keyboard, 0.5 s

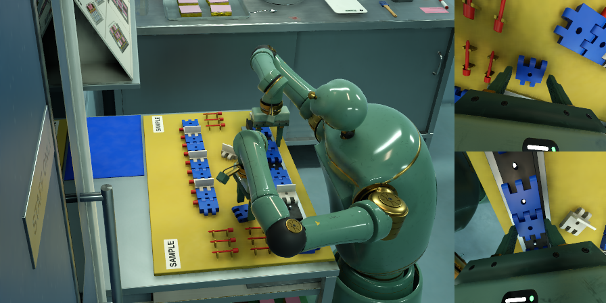R 166 1009 1565, 0 100 -1, -99 0 -15, 54. L 91 1042 1282, 0 100 0, -34 0 94, 72. Base. Camera 1083, 2 56 83, 100 -4 0

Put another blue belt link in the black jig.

R> f2 x12 L> f6
